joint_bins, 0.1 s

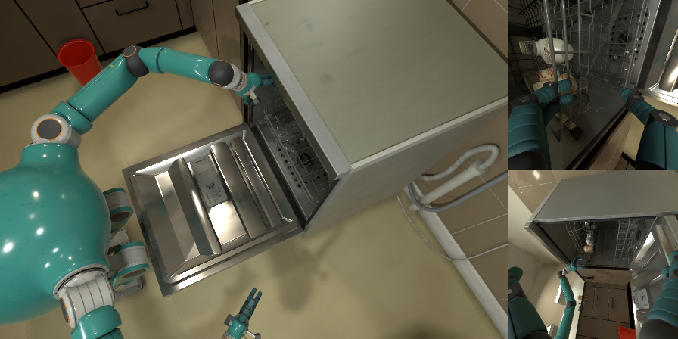R joints 17 82 -21 94 -129 -62 12, 537 -391 420, 81 56 18, 14 11 -98, 126, tips 0 -102 126, 12 102 129, -12 101 130. L joints 134 61 -66 81 -119 75 -129, 830 169 629, 66 -1 -75, -75 0 -66, 70, tips 0 49 145, 12 -38 146, -12 -38 146. Torso joints 4. Camera 489 -422 1540, 18 35 -92, 91 -42 2

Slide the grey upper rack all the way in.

128 128 128 128 128 128 128 255 128 128 128 128 128 128 128 128 128 128 128 128 128 128 128 128 192 128 128 128 128 126 127 128 126 127 128
